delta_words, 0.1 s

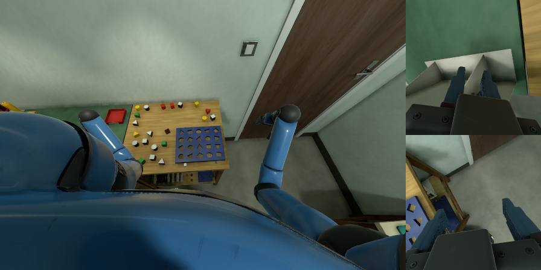R 349 607 416, 11 90 42, 97 0 -26, 94. L -620 694 380, -45 89 1, 80 41 -44, 28. Base. Camera 1636, 0 87 50, 100 0 0

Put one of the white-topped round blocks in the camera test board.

R right 0 L right 0 B499504502
